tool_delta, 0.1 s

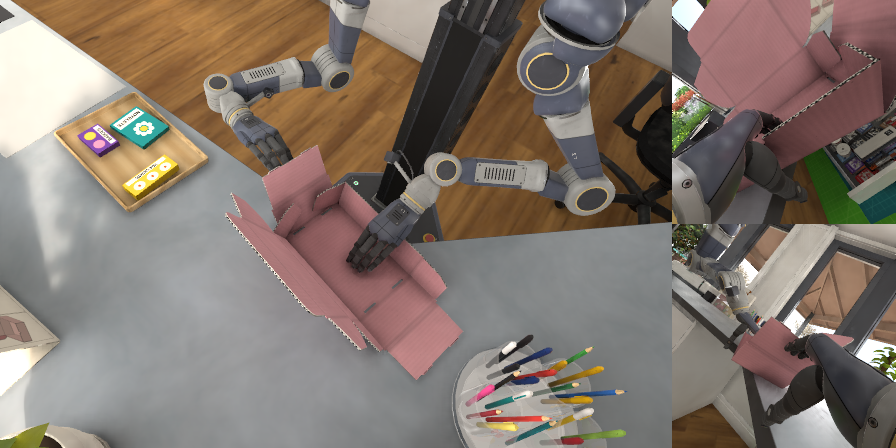R -40 740 579, 47 65 -59, 41 -76 -51, 96, tips 15 -12 123, 21 106 124, 4 106 125, -13 107 121, -28 104 102. L 166 804 420, -19 96 -19, 69 27 67, 96, tips 15 12 123, 21 -106 124, 4 -107 125, -12 -106 121, -28 -103 103. Base. Camera 1554, 10 86 51, 99 -11 0

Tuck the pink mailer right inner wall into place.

R500506502500501499500t500506501i500497500m500497500r500496500l500498501 L499506510495500500492t500501500i500500500m501515503r500500500l500499500 B500500500
